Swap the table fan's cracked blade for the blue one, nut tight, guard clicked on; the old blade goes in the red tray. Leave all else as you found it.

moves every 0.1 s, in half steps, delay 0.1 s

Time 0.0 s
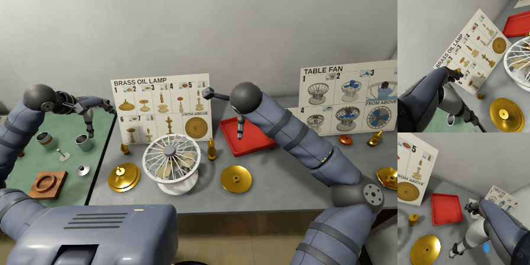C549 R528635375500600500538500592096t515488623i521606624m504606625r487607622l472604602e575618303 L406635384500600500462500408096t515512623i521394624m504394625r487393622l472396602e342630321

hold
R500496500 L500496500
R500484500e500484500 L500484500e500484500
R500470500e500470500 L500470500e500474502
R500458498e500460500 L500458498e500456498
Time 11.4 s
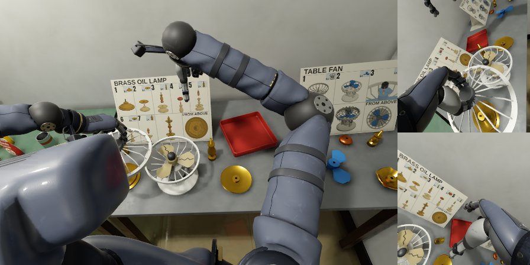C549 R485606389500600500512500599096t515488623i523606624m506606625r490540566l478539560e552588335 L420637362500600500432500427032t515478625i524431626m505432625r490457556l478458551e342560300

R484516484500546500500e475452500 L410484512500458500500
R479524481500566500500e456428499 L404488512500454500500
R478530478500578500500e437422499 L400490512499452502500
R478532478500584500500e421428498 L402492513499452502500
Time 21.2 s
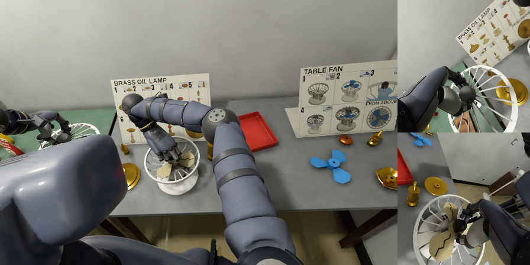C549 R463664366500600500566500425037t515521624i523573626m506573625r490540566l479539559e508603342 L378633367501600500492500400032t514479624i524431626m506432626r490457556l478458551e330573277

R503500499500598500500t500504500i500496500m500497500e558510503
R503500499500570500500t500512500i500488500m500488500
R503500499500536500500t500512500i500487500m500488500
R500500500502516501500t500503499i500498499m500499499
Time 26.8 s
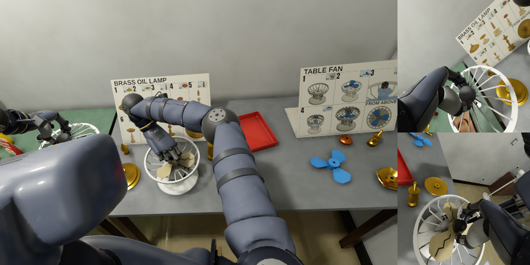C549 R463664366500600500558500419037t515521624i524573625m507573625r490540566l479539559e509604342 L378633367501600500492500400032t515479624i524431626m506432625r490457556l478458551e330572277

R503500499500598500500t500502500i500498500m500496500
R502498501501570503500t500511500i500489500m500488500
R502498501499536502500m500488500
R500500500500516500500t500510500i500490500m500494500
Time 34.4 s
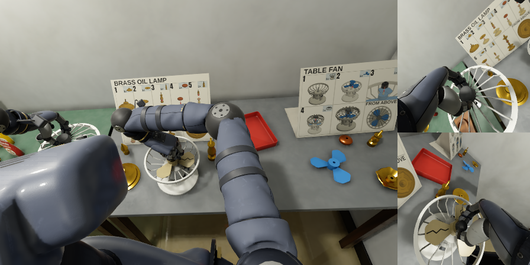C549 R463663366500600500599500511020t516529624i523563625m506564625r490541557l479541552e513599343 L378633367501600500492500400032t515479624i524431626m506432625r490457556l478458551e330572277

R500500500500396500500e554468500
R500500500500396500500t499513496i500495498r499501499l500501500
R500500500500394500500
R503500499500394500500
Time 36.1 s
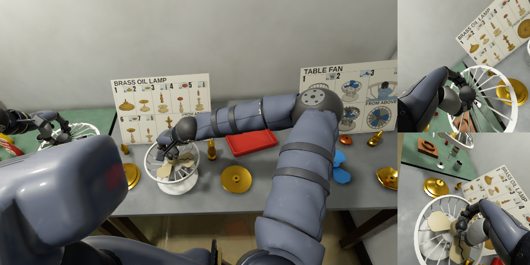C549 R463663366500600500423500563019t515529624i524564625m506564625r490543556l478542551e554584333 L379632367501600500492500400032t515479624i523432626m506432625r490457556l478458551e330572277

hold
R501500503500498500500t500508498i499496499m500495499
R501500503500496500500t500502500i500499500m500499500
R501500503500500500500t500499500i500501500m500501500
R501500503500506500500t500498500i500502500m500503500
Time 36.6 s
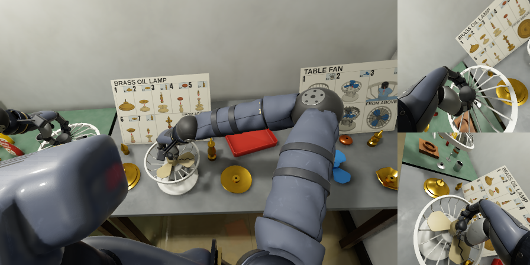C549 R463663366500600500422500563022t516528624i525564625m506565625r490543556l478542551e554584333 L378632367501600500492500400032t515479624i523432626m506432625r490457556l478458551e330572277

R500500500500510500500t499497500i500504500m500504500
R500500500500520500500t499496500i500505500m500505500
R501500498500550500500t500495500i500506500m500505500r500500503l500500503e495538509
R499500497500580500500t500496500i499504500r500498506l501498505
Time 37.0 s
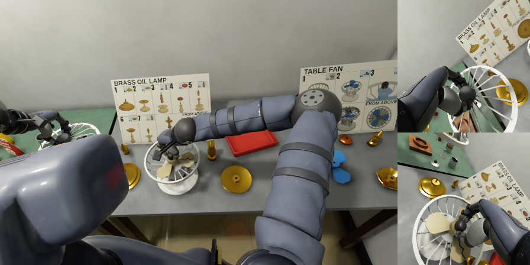C549 R463663367500600500431500573030t515524624i525569625m506570625r490543556l478542551e554585333 L379633367501600500492500400032t515479624i523432626m506432625r490457556l478458551e330572277

R498500499500598500500r500499503l501496504
R498500499500602500500m500501500r500498505l501498504
R498500499500602500500i500501500l500499504
R498500499501604498500
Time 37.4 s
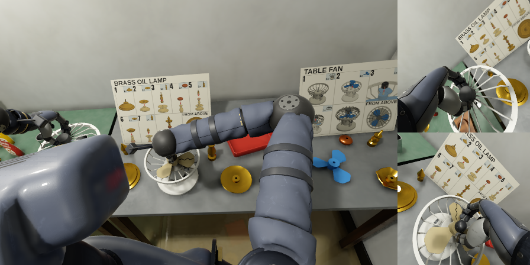C549 R463663367499600499497501600036t515521624i524572625m506572625r490541563l479539557e545592338 L379632367500600500492500400032t515479624i523432626m506432625r490457556l478458551e330572277

R500500500501604498500r500500502e402512519
R499500497501602498500
R499500497499602497500e414506506
R499500497498604499500e430526503
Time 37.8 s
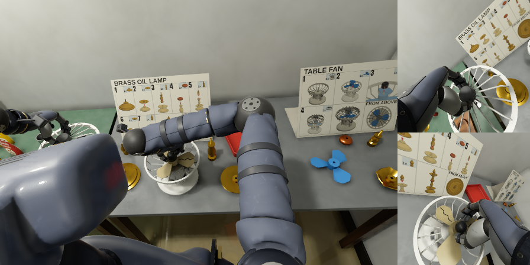C549 R463663367499600500575500566036t515521624i524573625m506573625r490540565l478539560e521596343 L379633367500600500492500400032t515479624i523432626m506432625r490457556l478458551e330572277

R500498500500604500500
R503502499499602497500e448524498
R503502499499602497500e451496495 Le500502500
R501500498500602500500e461488496 Le500502500
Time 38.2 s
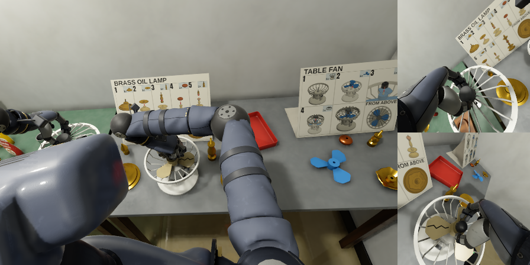C549 R463664366500600500600500493036t515521624i524573625m506573625r490540566l478539560e510600342 L379633367500600500492500400032t515479624i523432626m506432625r490457556l478458551e330572277

R498498499500600500500e478500497
R500498500500600500500
R502502501500602500500e511518499
R502502501500602500500
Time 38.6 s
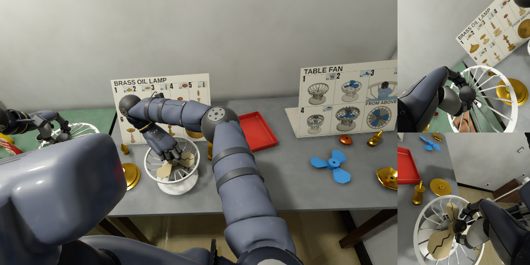C549 R463664366500600500566500425036t515521624i524573625m506573625r490540566l478539560e507602342 L378633367501600500492500400032t515479624i523432626m506432625r490457556l478458551e330572277

R502498501500602500500
R502498501501598503500t500503500i500497500m500497500
R502500501501570503500t500511500i500489500m500489500
R503500499500536500500t500511500i500489500m500488500
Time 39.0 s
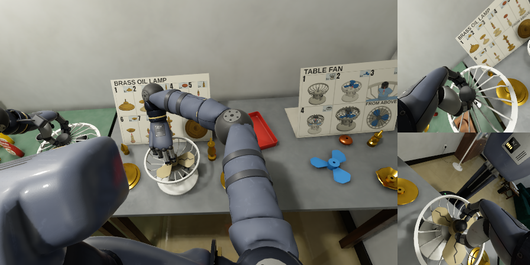C549 R463663366500600500504500400028t515525624i524569625m506568625r490540566l478539560e517605343 L379632367501600500492500400032t515479624i523432626m506432625r490457556l478458551e330572277

R500500500500516500500t500502500i500497500m500499500
Rt501503498m500499498l501501499
Rt501509497i499498498m500497497r500500497l501500497
R500500500500488500500t501505499i499498499m500497499l501500497
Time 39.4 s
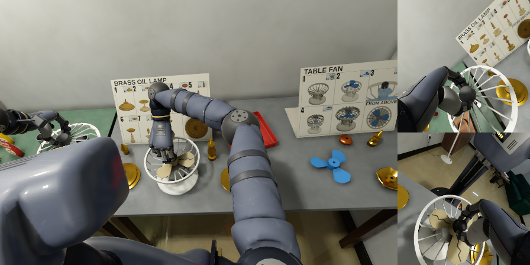C549 R463663366500600500497500400021t515529624i524566625m506565624r490540565l479539558e519606343 L378633367501600500492500400032t515479624i523432626m506432625r490457556l478458551e330572277

R501500498500452500500t500505499i499497499r500500497l501500497
R501500498500416500500t501506498i499496499m500497499r500500497l501501497
R500500500500398500500t500508498i499495499m500496499
R500498500500394500500r500500497l500500498
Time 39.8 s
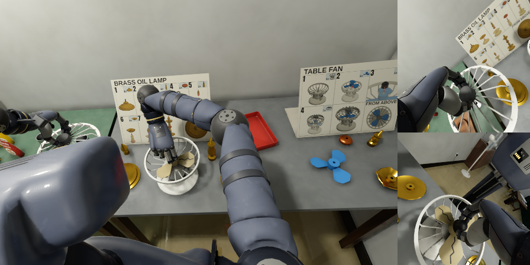C549 R463663366500600500540500408021t515529623i523566625m506565624r490540561l479540555e512605342 L378633367501600500492500400032t515479624i523432626m506432625r490457556l478458551e330572277

R503498499501394498500t500509498i499494499m500496499r500501497l500500498
R503500499503394499500t500511497m500495498l500500498
R502500501500396500500t501512497r500501498l500501498e512482502
R502500501500396500500e526494504
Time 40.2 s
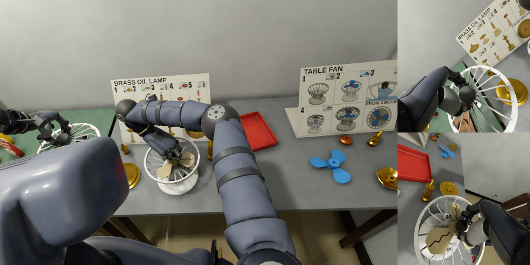C549 R463663366500600500597500475020t515529624i523565625m506564624r490541558l479540552e508599342 L378632367501600500492500400032t515479624i523432626m506432625r490457556l478458551e330572277

R502500501500394500500r500501498l500501499e541506504 Le500498500
R502500501500394500500l500501499e553508504
R502500501500396500500e550470501
R502500501500396500500
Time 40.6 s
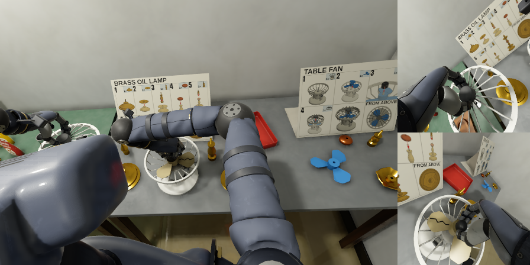C549 R463663366500600500590500544020t515529624i523565625m505564624r490542556l478541551e515599343 L378633367501600500492500400032t515479624i523432626m506432625r490457556l478458551e330572277

R502500501500396500500
R502500501500396500500e583474490
R504500501500396500500
R501500503499396502500
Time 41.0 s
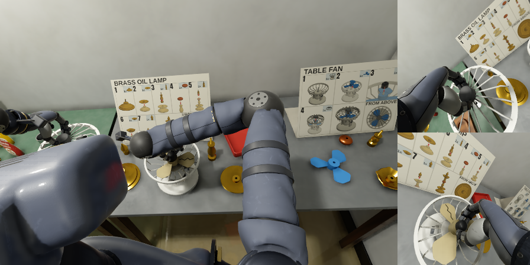C549 R463663366501600500521500598020t515529624i523565625m506564624r490542556l478541551e534590341 L378632367501600500492500400032t515479624i523432626m506432625r490457556l478458551e330572277

R502502501499394502500t499512497r499501500
R502502501499396502500
R502500501499404502500
R502502501497414501500
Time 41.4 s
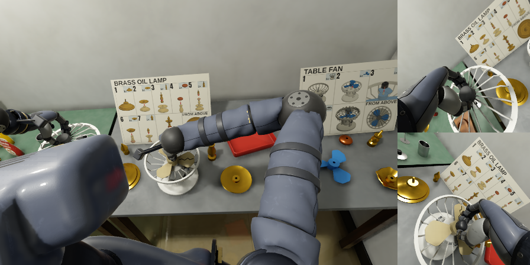C549 R463663366501600500446500584020t514530624i523565625m506565624r490543556l478542551e552587335 L379632367501600500492500400032t515479624i523432626m506432625r490457556l478458551e330572277

R501500503499432502500
R501492504499464502500
R499488502
R499486502t501507498i500495498m501497499
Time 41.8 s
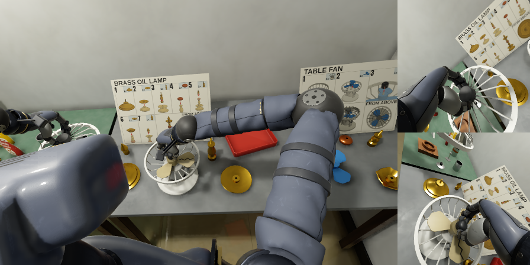C549 R463662366501600500422500563020t514530624i523565625m506565624r490543556l478542551e555584333 L379633367501600500492500400032t515479624i523432626m506432625r490457556l478458551e330572277

R501486503i500496499m501497500
R501486503
R500490500
R500494500
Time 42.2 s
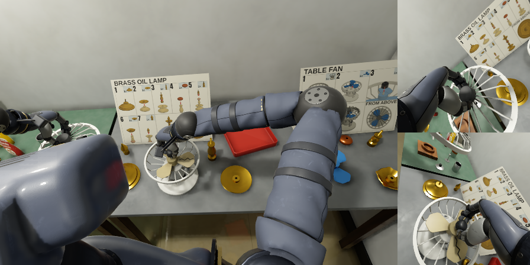C549 R463659366500600500422500563020t514530624i524565625m506565625r490543556l478542551e555582332 L379632367501600500492500400032t515479624i523432626m506432625r490457556l478458551e330572277

hold
hold
hold
R505494497
R513486492500502500500e514486490
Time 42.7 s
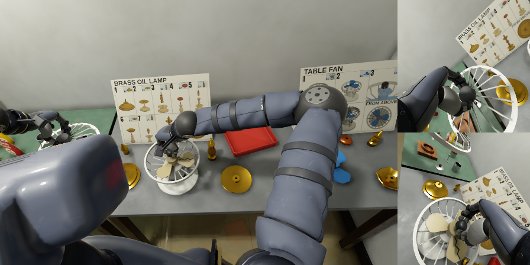C549 R463659366500600500423500563020t514530624i524565625m506565626r490543556l478542551e555582332 L378633367501600500492500400032t515479624i523432626m506432625r490457556l478458551e330572277

R534484477500506500500e534484477
R558486464500510500500e558490464
R579488456500514500500e573494449
R590494449500516500500t502507498i499495498m499495498e582498438
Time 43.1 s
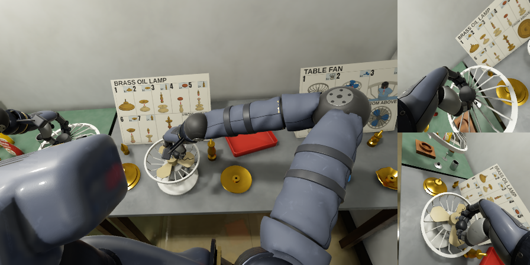C549 R475655359500600500427500569020t514530624i524565625m506565626r490543556l478542551e567579324 L378633367501600500492500400032t515479624i523432626m506432625r490457556l478458551e330572277

R593498445500516500500e581506429
R593502445498516499500t502509498e582512421
R585512449498516499500t501511497i499494499e573522420
R577526455498516499500t501512497e559532426
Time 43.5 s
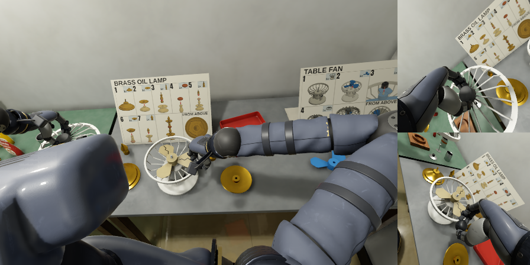C549 R495656348500600500437499577020t515530624i524565625m505564625r490543556l478542551e585583307 L379632367501600500492500400032t515479624i523432626m506432625r490457556l478458551e330572277

R554552469498516499500t501512497i499493499m500495499e539544456
R531578482501516498500t500508498i499495499m501497499e515552492
R513596492501516498500e503574511
R503604497500516500500m500496498e495590517 Le500500500
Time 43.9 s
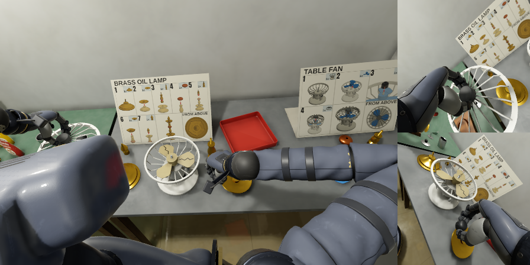C549 R503669343500600500445500584020t515530624i524565625m506565625r490543556l478542551e590590302 L379632367501600500492500400032t515479624i523432626m506432625r490457556l478458551e330572277

R500602500500516500500
R502594501500514500500t501510497i499494498m500495498
R500578500500510500500t501511497i499493498e489562507
R500560500500506500500t501512497m500494498e493558496 Lt502465488i498520493m500516493
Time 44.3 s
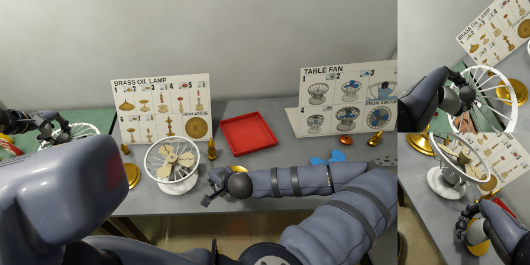C549 R503692343500600499456500590019t515530624i524564625m506565625r490543556l478542551e587611306 L379632367501600500492500400032t515479624i523432626m506432625r490457556l478458551e330572277

R500544500t501510498i499495499m500495499
R500532500t501507498m500496499e496534492
R500520500e500530487
R503512499e503524484 Lt505466488
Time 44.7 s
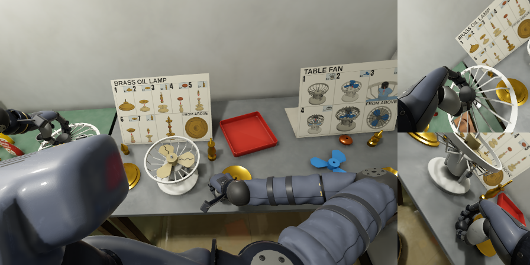C549 R503700343500600499457501590020t515529624i524564625m506564625r490543556l478542551e587620304 L379633367501600500492500400032t513479624i524432625m507432625r490457556l478458551e330572277

R501506498502500501500t500508498e501514490
R500502500e501506496
Rt500510498
Rt500509498 Lt506465488
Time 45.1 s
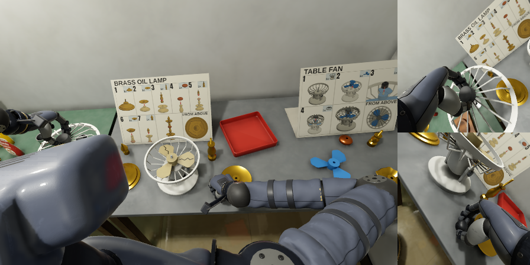C549 R503701343500600500457500590020t515529624i524564625m506564625r490543556l478542551e587621303 L379633367501600500492500400032t513479624i524432625m507432625r490457556l478458551e330572277

Rt500508498i499496499m500497499
Rt500502500i500499500m500499500
Rt500499500i500501500m500501500
Rt500498500i500502500m500502500
Rt500497500i500503500m500503500
Rt500496500i500504500m500504500
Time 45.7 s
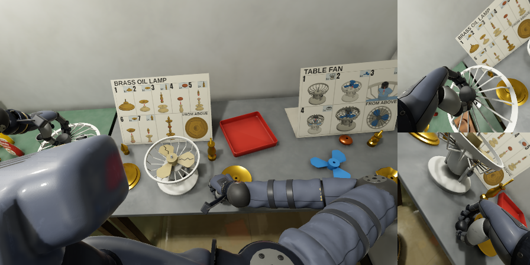C549 R503701343500600500457500590023t515528624i525566625m506565625r490543556l478542551e587621303 L379632367501600500492500400032t514479624i524432625m507432625r490457556l478458551e330572277

Rt500491500i500510500m500509500r500500503l500499504
Rt500490500i499510500r500499504l500499503
Rt500492500i499508500r500498507l501498505
Rt500498500i499502500r500499504l500500503 Lt506465488
